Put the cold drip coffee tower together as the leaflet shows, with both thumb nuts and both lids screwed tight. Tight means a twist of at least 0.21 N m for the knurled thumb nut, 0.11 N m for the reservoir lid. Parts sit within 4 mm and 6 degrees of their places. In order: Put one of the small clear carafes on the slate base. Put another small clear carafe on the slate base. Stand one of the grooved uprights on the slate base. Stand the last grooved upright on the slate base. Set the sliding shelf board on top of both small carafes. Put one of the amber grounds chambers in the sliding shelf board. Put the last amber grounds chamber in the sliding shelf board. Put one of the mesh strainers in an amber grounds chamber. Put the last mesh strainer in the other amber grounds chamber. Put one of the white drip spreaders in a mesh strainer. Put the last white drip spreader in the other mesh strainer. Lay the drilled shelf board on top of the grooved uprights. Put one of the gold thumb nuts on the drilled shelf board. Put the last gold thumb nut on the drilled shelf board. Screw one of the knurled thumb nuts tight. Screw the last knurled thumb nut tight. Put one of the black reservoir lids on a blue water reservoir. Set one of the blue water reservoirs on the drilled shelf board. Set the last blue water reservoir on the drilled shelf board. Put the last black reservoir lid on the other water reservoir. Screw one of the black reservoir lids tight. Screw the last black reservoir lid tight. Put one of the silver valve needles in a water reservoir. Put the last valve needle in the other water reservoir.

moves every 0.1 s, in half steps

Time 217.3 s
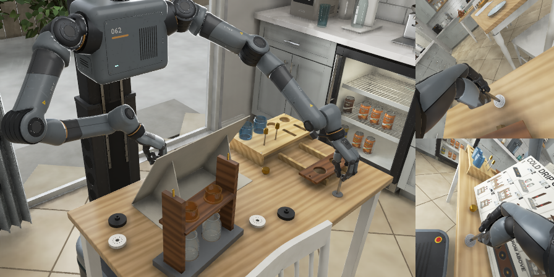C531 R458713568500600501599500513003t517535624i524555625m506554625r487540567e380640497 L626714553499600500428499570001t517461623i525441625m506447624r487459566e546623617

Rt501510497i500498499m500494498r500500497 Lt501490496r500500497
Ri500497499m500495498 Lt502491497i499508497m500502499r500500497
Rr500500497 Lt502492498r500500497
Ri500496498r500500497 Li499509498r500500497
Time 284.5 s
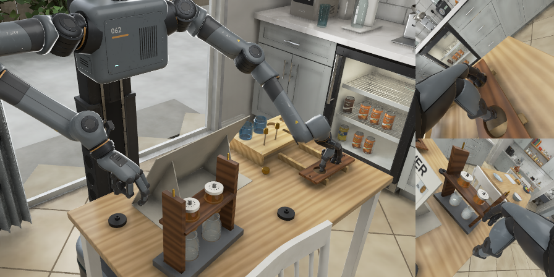C531 R452679475500600501591500458065t517506624i527587625m506587625r487540566e353584493 L625726587497600497424496435069t516497624i527410625m506411625r487460566e542630616

hold
Li500501500m500501500
Lt500496500i500505500m500505500
hold
Lt500496500i500505500m500505500
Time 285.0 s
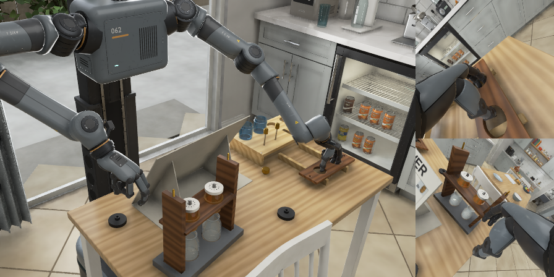C531 R452679475500600501591500458065t517506624i527587625m506587625r487540566e353584493 L625726587497600497424496435062t517493624i527415625m506415625r487460566e542630616

Lt500496500i500505500m500505500
Lt500496500i500505500m500505500
Lt500496500i500505500m500505500
Lt500501500i500499500m500505500
Lt500495500i500502500m500502499
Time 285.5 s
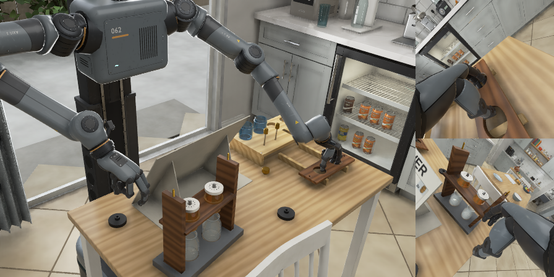C531 R452679475500600501591500458065t517506624i527587625m506587625r487540566e353584493 L625726587497600497424496435056t516492624i527418625m506421625r487460566e542630616

Lt501486499i500506499m500505498r500500498
Lt502478498i499510499m500508498r500500497
Lt502478497i499510499m500509498
Lt502477497i499512499m500511498r500500497
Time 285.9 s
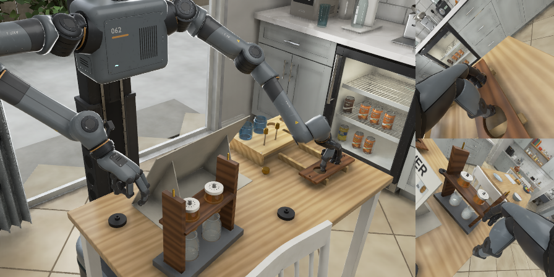C531 R452679475500600501591500458065t517506624i527587625m506587625r487540566e353584493 L625726587497600497424496435052t517489624i527419625m506421624r487460563e542630615

Lr500500497
Lt501478497
Lr500500497
hold
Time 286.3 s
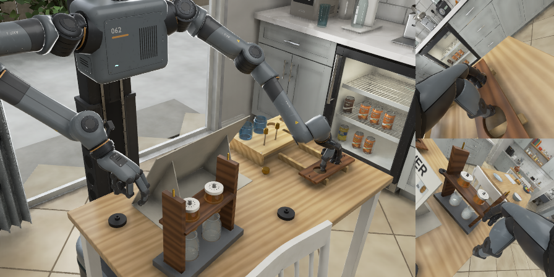C531 R452679475500600501591500458065t517506624i527587625m506587625r487540566e353584493 L625726587497600497424496435052t516489624i527419625m506421624r487460560e542630615

hold
Lt502478497r500499498
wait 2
Lt502485499i499508500m500507499
Lt500497500i500502500m500502500
Lt500501500i500499500m500499500r500500501
Lt500501500i500499500m500499500
Lt500501500i500498500m500498500
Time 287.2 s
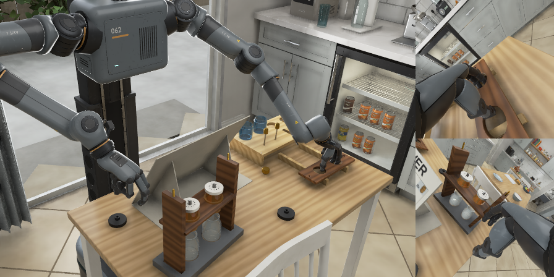C531 R452679475501600501591500458065t517506624i527587625m506587625r487540566e353584493 L625726587497600497424496435057t516491624i527417625m506419625r487459558e542630616

Lt500502500i500497500m500497500
L498500501502500499500
L498504501
L497506499502500499500t501499500m500498500r500501504
L500504500r500501505
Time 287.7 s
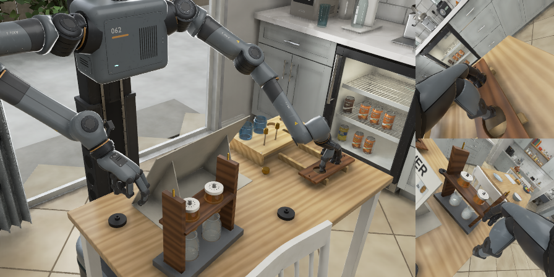C531 R452679475500600501591500458065t517506624i527587625m506587625r487540566e353584493 L625727587498600498424497435060t516493624i527415625m506416625r487459559e541630615

L500502500501500497500r500501506
L500500500r500500504
Lr500500503
hold
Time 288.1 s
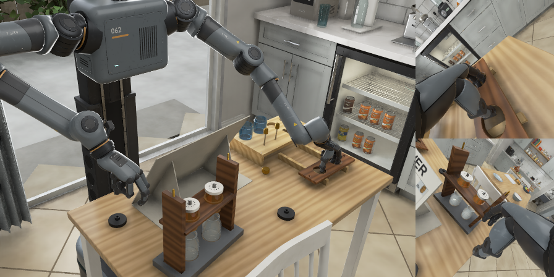C531 R452679475501600501591500458065t517506624i527587625m506587625r487540566e353584493 L625727587499600499424498435060t517492624i527415625m506415625r487460566e541631614

Lm500501500r500500501
Lt500495500i500504500m500505500
hold
Li500505500m500505500
Lt500495500i500502500m500502500
Lt501486499i500506500m500506499r500500498
Lt502476497i499510499m500510498r500500497
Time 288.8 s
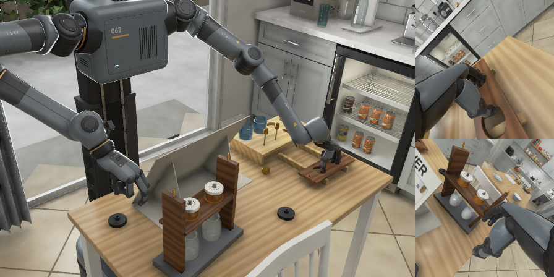C531 R452679475500600501591500458065t517506624i527587625m506587625r487540566e353584493 L625727587499600499424498435054t517489624i527418625m506419625r487460566e541631614

Lt502476496i499511499m500511497
Lt502475496i499513499m500513497r500500497
Li499513498r500500497
hold
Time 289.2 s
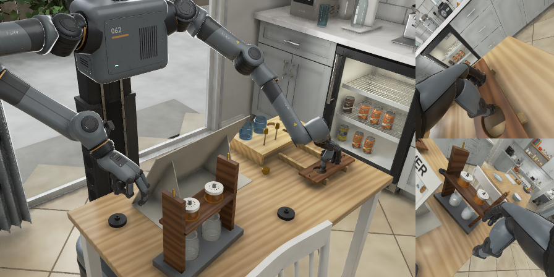C531 R452679475500600501591500458065t517506624i527587625m506587625r487540566e353584493 L625727587499600499424498435052t517487624i527418625m506419625r487460562e541631614

Lr500500497
hold
hold
L500496500r500499498
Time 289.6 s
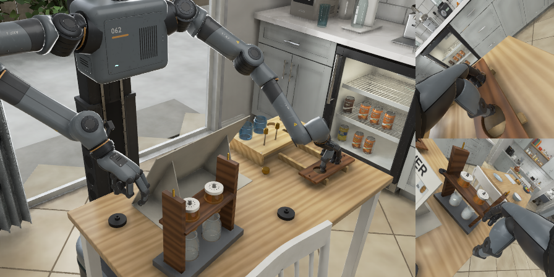C531 R452679475500600501591500458065t517506624i527587625m506587625r487540566e353584493 L625727587499600499424498435052t517488624i527419625m506420625r487460559e541631614

L501492502
L501486502
L498482501r500499499
L497478499e515476518
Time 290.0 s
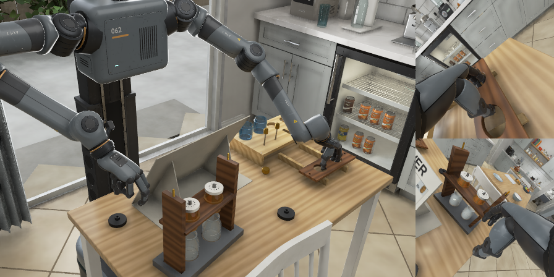C531 R452679475500600501591500458065t517506624i527587625m506587625r487540566e353584493 L625724587499600499424498435052t517488624i527419625m506420625r487458557e543629617

L500478500
L502478499
L499484498
L500488500
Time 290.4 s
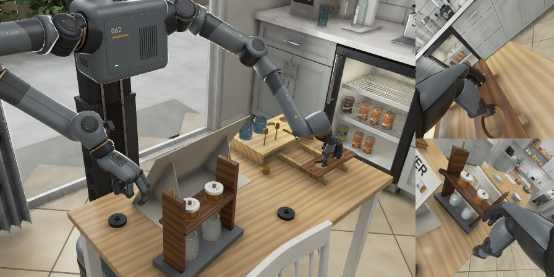C531 R452679475500600501591500458065t517506624i527587625m506587625r487540566e353584493 L625720587499600499424498435052t517488624i527419625m506420625r487458557e545625620

L500492500
hold
hold
hold
L500494500
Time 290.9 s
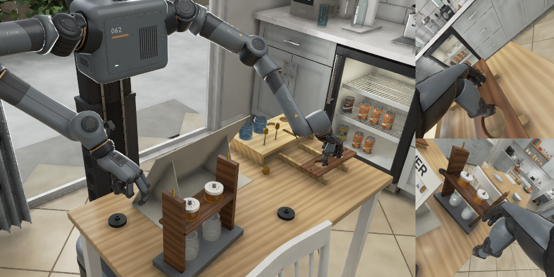C531 R452679475500600501591500458065t517506624i527587625m506587625r487540566e353584493 L625719587499600499424498435052t517488624i527419625m506420625r487458557e545624621

L500486500
L498478501
L496472499
L497464497501502502500
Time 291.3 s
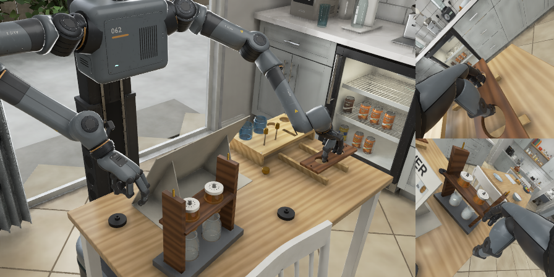C531 R452679475500600501591500458065t517506624i527587625m506587625r487540566e353584493 L624714587499600499424498435052t517488624i527419625m506420625r487458557e546621624

L494462489501504502500
L484460480500510500500
L474460469500518500500
L468464463500524500500
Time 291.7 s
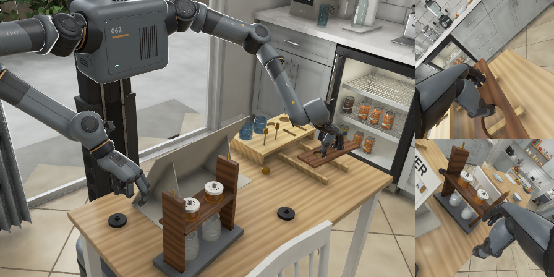C531 R452679475500600501591500458065t517506624i527587625m506587625r487540566e353584493 L621706581499600499418498443052t517488624i527419625m506420625r487458557e548616629

L465470455498528501500
L463472454498530501500e505474515
L462472452500530500500
L463472454500530500500
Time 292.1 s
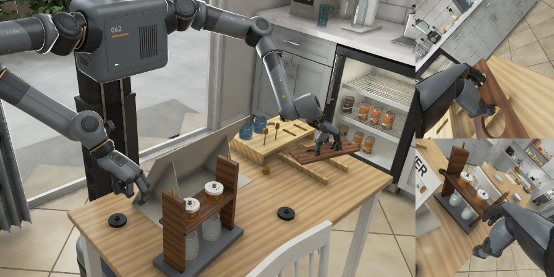C531 R452679475500600501591500458065t517506624i527587625m506587625r487540566e353583493 L613700571499600499407498463052t517488624i527419625m506420625r487458557e549610633

L462474458501530502500
L463472456499530503500
L463474456498530501500
L463474456500530500500
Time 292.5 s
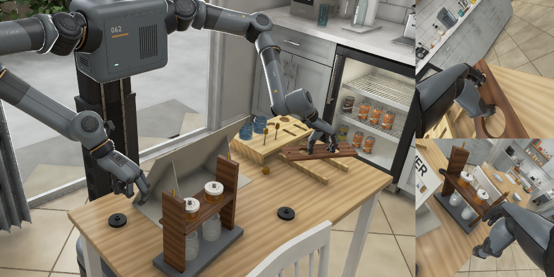C531 R452679475500600501591500458065t517506624i527587625m506587625r487540566e353584493 L605695562498600499401498484052t517488624i527419625m506420625r487458557e549607635

L462474458500530500500
L465472459500530500500e504480501
L467474461500528500500
L467474461498530501500
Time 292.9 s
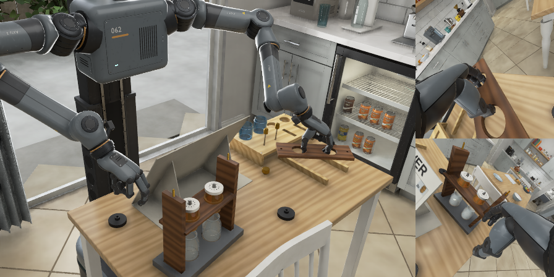C531 R452679475500600501591500458065t517506624i527587625m506587625r487540566e353584493 L597689553498600500400498507052t517488624i527419625m506420625r487458557e550604636

L468474463501530502500
L468474464500530500500
L468474464500530500500
L469474466500530500500
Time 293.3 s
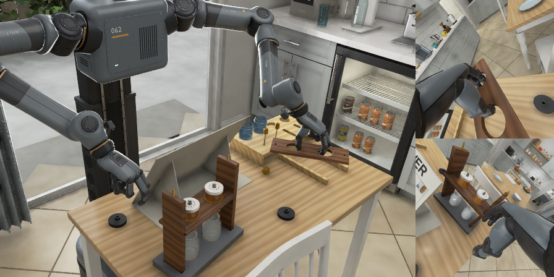C531 R452679475500600501591500458065t517506624i527587625m506587625r487540566e353584493 L590684545498600501404498529052t517488624i527419625m506420625r487458557e550602636

L470472468498530501500
L473474471498530501500
L476474473500530500500
L473474471501530502500
